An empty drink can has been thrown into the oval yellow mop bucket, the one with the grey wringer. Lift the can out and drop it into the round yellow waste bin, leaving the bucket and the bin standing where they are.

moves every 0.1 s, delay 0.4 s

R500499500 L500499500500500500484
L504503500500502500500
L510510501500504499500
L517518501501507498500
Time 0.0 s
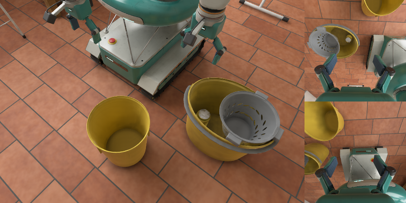C558 R447624393500600500422500563096e434523449 L538616363500600500422500563096e549507413

L522525501501510498500
L525532501501512498500
L526538502501513497500
L525542501501513496500
L522544501501514496500
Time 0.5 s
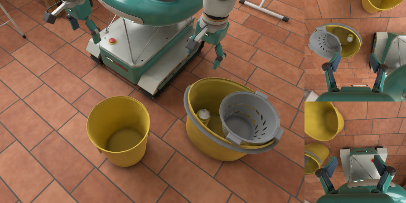C558 R447624393500600500422500563096e434523449 L543622363502600501427501569080e550508410

L518545500500514496500
L514546500500514496500
L510543500500513497500
L506538500499511497500
L503529499499509498500
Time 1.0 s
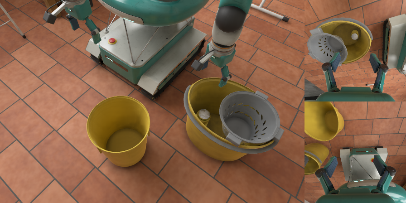C558 R447624393500600500422500563096e434523449 L556645364507600502446502584080e555520395

L501521499500507498500
L501512499
L500504500499502499500
hold
hold
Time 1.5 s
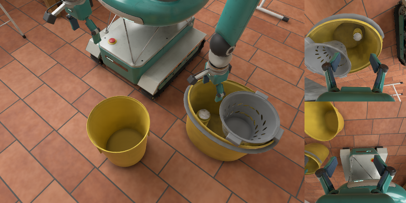C558 R447624393500600500422500563096e434523449 L559665364512599500465504594080e560537382

hold
hold
hold
L501496500
hold
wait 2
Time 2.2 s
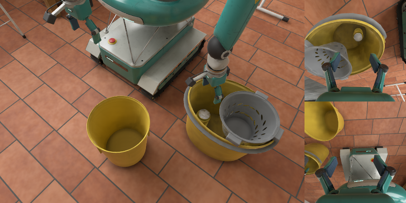C558 R447624393500600500422500563096e434523449 L559668364513599500468505595080e560540380

L497506496
L494515493
L492524493
L493531495
L497536500500500500500
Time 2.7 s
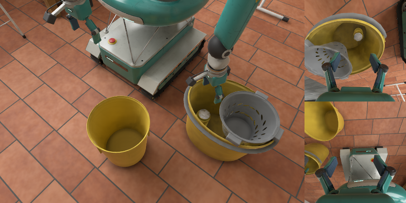C558 R447624393500600500422500563096e434523449 L560668364513599499468505595080e560540381

L502538505
L507537508
L511537510
L513536510
L514535510
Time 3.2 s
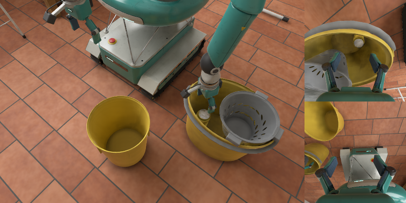C558 R447624393500600500422500563096e434523449 L557684362513599500468504595080e559554373

L513531508500500500500
L510527506
L507520503
L505513502
L502506500
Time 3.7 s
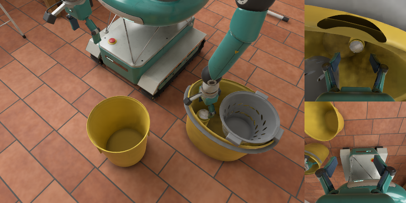C558 R447624393500600500422500563096e434523449 L563705367513599500468504594080e565574372

L501501500
hold
hold
L500499500
L501502500
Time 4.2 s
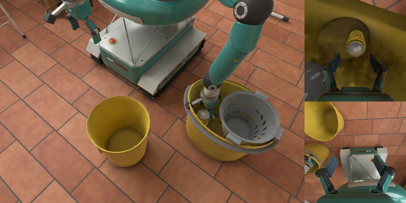C558 R447624393500600500422500563096e434523449 L566713368513599500468504594080e567584373

L501504500
L501504501
L501504501
L501504501
L501504500
L501504500
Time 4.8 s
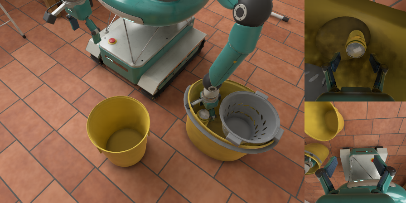C558 R447624393500600500422500563096e434523449 L566715368513599500468504595080e567585373

L501504500
L500504500
L500504499
L500504499
L500504500
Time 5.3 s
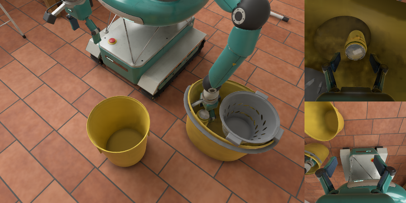C558 R447624393500600500422500563096e434523449 L567718369513599500467504594080e568588373

L500504500
L500504500
L499504499
L499504499
L499504499
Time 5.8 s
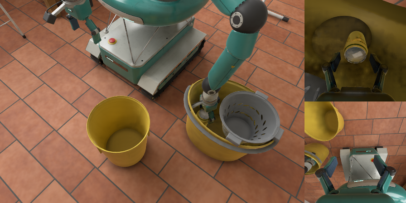C558 R447624393500600500422500563096e434523449 L567721369513599500467504594080e567591373

L499504500
L498504500
L498504499500500500480
L499502499
L500501500
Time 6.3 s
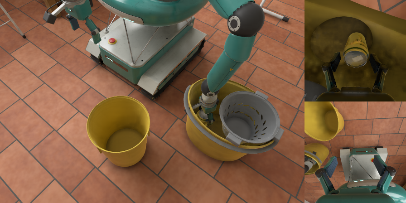C558 R447624393500600500422500563096e434523449 L566724368513599500468504594080e567594374

hold
hold
hold
hold
L500499500500500500494
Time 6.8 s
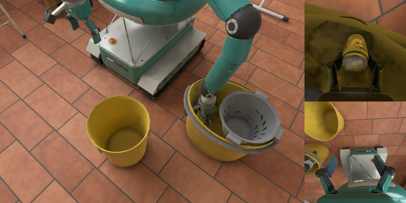C558 R447624393500600500422500563096e434523449 L566726368513599500467504594065e566597374

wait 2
L499491501
L498481502
L497469501499501500500
L496461501
L493452499500502500500
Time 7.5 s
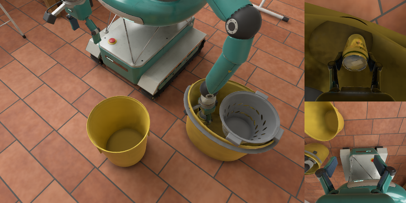C558 R447624393500600500422500563096e434523449 L566726368513599500468504594064e566597374

L490446497500502500500
L489443496500502500500
L489442495501502500500
L489442494501502500500
L489442494
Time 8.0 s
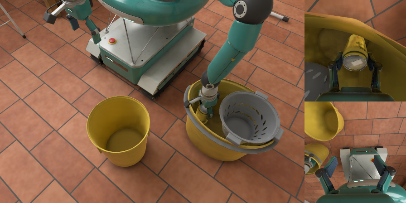C558 R447624393500600500422500563096e434523449 L564709368513599499469505595063e566580372

L490443495
L491442495
L489443494
L485444493
L475450492
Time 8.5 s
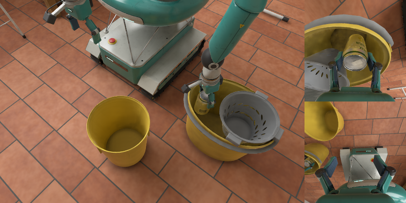C558 R447624393500600500422500563096e434523449 L558679365514599498472505596063e561551375

L466457490
L455473487501501500500
L448487484
L444496484
L444498484
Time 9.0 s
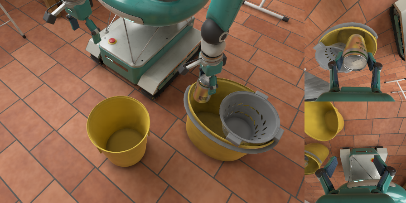C558 R447624393500600500422500563096e434523449 L550650362514599498472506596063e553526388

L444499484
L444499484
L444499484
L445502485
L446508485
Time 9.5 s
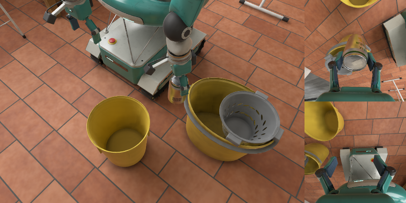C558 R447624393500600500422500563096e434523449 L526643355514599499473505596063e538524385

L448515485
L453526487
L460535489
L470544491
L478548493
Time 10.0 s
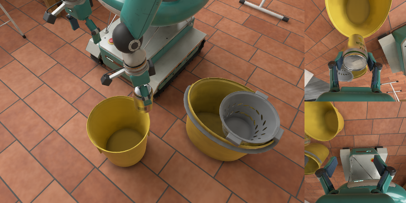C558 R447624393500600500422500563096e434523449 L496644347514599499473504596063e519532378

L487547496
L493540498
L498530499
L500521499
L500510499
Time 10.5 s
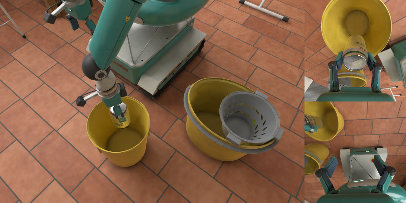C558 R447624393500600500422500563096e434523449 L474665340514599500473504596063e502553371

hold
L501498500
hold
hold
hold
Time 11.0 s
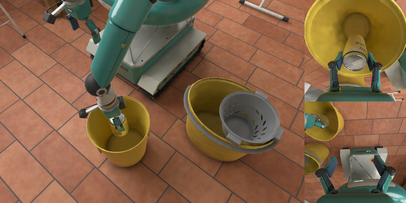C558 R447624393500600500422500563096e434523449 L471681340514599499473504596063e498567369

L500499500500500500533
L500500500
L500500500
L500498500
L500492500
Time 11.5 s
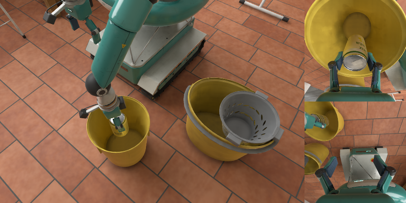C558 R447624393500600500422500563096e434523449 L472681340514599499473505596063e498567369

L500483500
L500469500
L500458501
L500451500
L500449500
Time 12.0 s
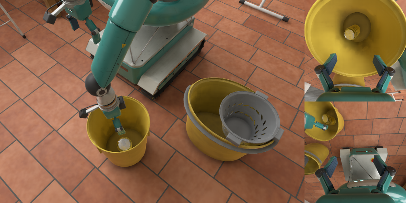C558 R447624393500600500422500563096e434523449 L472679339514599499473505596096e498566369

L500453500
L500461501
L501474501
L500483500
L500491500
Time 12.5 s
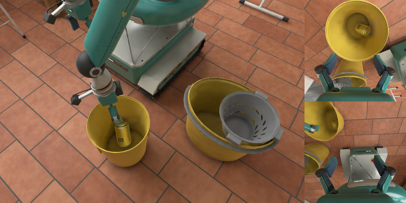C558 R447624393500600500422500563096e434523449 L472657339513599499473505596096e502549373

hold
hold
hold
hold
hold
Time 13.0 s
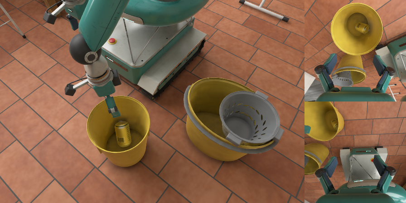C558 R447624393500600500422500563096e434523449 L472647340513599499473505596096e504541376

hold
hold
hold
hold
hold
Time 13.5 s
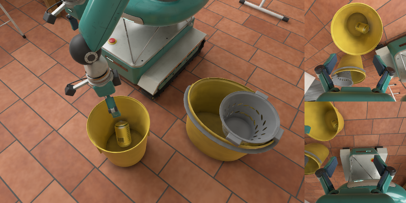C558 R447624393500600500422500563096e434523449 L472647340514599499473505596096e504541376

hold
hold
hold
hold
hold
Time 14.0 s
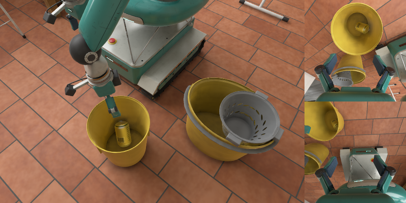C558 R447624393500600500422500563096e434523449 L472647340514599499473505596096e504541376

done
